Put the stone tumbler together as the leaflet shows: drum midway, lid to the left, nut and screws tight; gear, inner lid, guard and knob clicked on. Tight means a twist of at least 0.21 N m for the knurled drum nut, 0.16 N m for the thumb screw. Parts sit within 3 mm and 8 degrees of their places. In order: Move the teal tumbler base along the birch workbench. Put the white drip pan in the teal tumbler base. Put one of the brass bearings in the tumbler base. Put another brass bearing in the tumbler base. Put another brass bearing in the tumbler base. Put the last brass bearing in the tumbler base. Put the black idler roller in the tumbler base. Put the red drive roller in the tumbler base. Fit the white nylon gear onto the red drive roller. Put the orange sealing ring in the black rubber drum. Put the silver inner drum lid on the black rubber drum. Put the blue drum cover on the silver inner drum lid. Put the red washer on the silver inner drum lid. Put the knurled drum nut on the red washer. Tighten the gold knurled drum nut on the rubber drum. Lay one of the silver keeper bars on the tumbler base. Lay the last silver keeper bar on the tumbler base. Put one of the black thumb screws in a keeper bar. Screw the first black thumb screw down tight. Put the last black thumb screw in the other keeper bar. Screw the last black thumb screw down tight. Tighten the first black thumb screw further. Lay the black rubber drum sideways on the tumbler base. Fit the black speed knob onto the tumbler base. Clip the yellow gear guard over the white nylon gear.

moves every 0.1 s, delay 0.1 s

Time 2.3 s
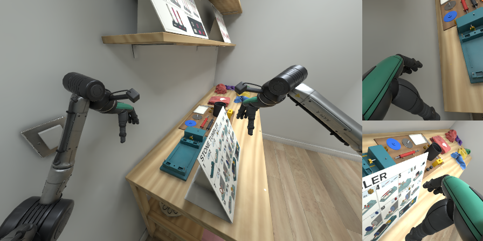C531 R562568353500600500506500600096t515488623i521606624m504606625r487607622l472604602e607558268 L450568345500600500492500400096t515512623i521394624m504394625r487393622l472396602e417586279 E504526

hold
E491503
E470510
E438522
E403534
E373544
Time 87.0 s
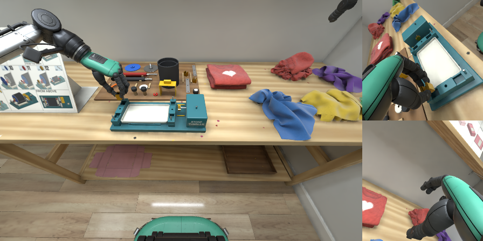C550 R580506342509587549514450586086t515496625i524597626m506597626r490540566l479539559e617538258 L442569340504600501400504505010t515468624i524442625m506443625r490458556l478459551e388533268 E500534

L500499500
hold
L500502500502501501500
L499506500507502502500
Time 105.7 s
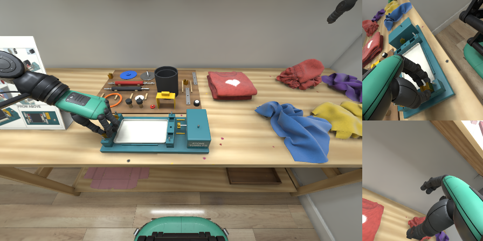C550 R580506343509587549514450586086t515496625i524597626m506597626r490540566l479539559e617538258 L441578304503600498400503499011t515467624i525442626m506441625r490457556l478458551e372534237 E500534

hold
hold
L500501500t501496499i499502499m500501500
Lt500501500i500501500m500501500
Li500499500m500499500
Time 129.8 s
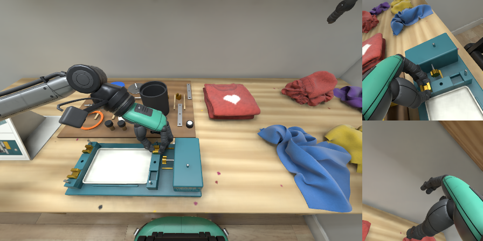C550 R580506343509587549514450586086t515496625i524597626m506597626r490540566l479539559e617538259 L482578290503597475400502493010t515467624i524443626m507441625r490457556l478459551e384542262 E500534

L500489500
L500485499
L500483499
L500484500
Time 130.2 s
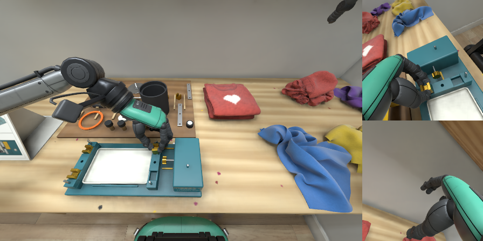C550 R580506342509587549514450586086t515496625i524597626m506597626r490540566l479539559e617538258 L482575290503597475400501493010t515467624i524443626m507441625r490457556l478459551e384541262 E500534

L500487500
L500490500
hold
hold
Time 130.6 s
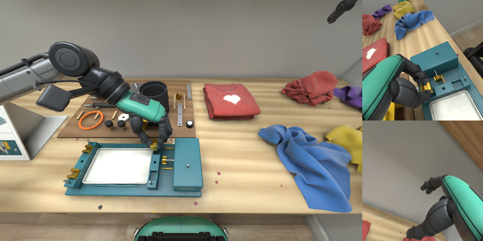C550 R580506343509587549514450586086t515496625i524597626m506597626r490540566l479539559e617538258 L482569290503597475400501493010t515467624i524443626m507441625r490457556l478459551e385540263 E500534

hold
L500505499505501500500
L500510497510501500500
L500514496512501500500
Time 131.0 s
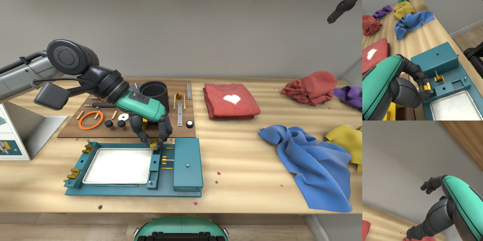C550 R580506343509587549514450586086t515496625i524597626m506597626r490540566l479539559e617538258 L482570290503597477400501493010t515467624i524443626m507441625r490457556l478459551e384540263 E500534

L500514496511501500500
L500510497508501500500e494497492
L500506498503500500500
L500502499498499501500
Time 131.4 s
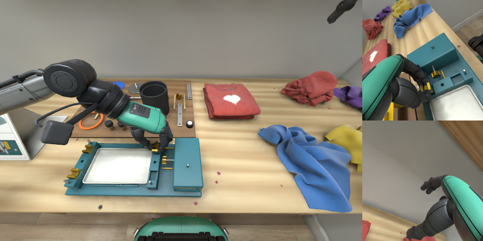C550 R580506343509587549514450586086t515496625i524597626m506597626r490540566l479539559e617538259 L482575289503600492400502495010t515467624i524443626m507441625r490457556l478459551e382540259 E500534

L500501499494500503500
L501500502489500506500
L502501504486499509500
L503501504489499511500
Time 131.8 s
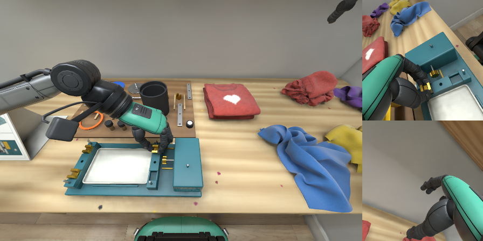C550 R580506342509587549514450586086t515496625i524597626m506597626r490540566l479539559e617538259 L482576289497598482400496494010t515467624i524443626m507441625r490457556l478459551e386540265 E500534

L504501502494499510500
L504501501
L502500500499500498500
L498500500500500490500
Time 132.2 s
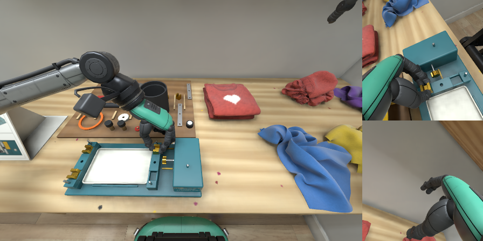C550 R580506342509587549514450586086t515496625i524597626m506597626r490540566l479539559e617538258 L483576290487596474401485494010t515467624i524443626m507441625r490457556l478459551e390540270 E500534

L494501500500500485500
L495502500500500487500
L497503499500500493500
L499503500
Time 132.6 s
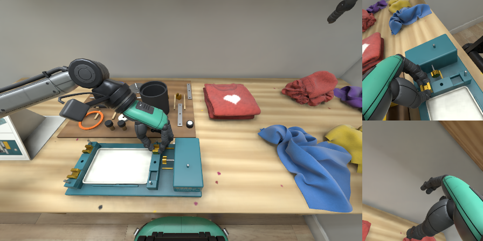C550 R580506343509587549514450586086t515496625i524597626m506597626r490540566l479539559e617538259 L482577290503596473400502494010t515467624i524443626m507441625r490457556l478459551e385542262 E500534

L500504500500500501500
hold
Lm499503500
hold
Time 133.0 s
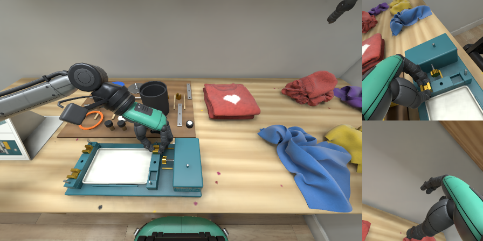C550 R580506343509587549514450586086t515496625i524597626m506597626r490540566l479539559e617538259 L482578290503596474400501494010t515467624i524443626m507441625r490457556l478459551e384543263 E500534

hold
L500498500
L500495500
L500489500
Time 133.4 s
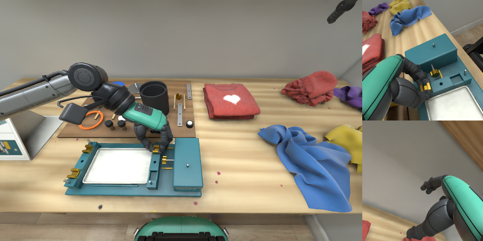C550 R580506343509587549514450586086t515496625i524597626m506597626r490540566l479539559e617538258 L482578290503596474400501494010t515467624i524443626m506441626r490457556l478459551e385542263 E500534

L500485499
L500483499
L500484499
L500487500
